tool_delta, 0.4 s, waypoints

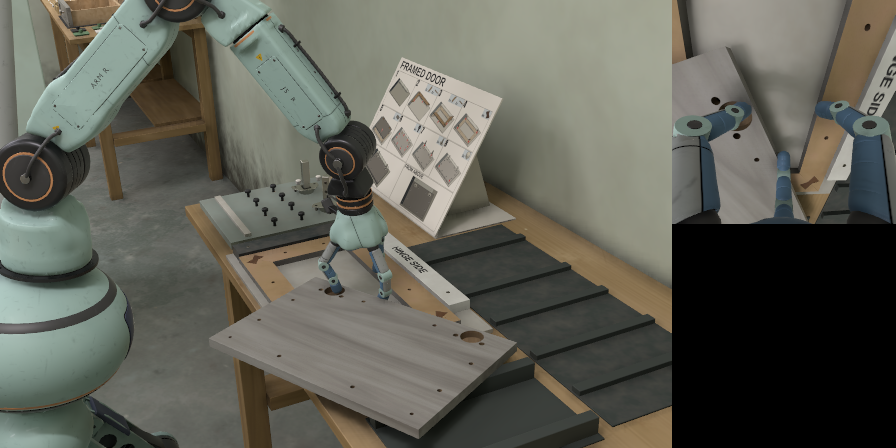R 14 672 1238, 7 99 12, 100 -8 4, 81, tips 0 -49 147, 41 24 146, -42 24 147. Base. Camera 699, -2 41 91, 100 5 0

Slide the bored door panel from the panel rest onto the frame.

R506509504499500508499t500509499i500501500m490492499 B500500500
